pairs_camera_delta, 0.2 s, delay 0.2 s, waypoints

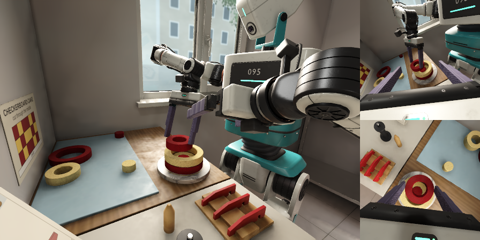R -5 63 609, -21 98 0, -79 -18 58, 99. L 93 -5 427, -28 13 95, 95 15 26, 128. Base. Camera 1209, 2 -96 -26

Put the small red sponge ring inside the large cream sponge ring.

R: position x=+18 y=+7 z=+14 rotation rx=+0.5 ry=-0.4 rz=-0.2 grip=-4 | L: position x=+0 y=+1 z=+0 rotation rx=-0.1 ry=+0.0 rz=+0.0 | base forward=+1 left=+1 turn_left=+0.0
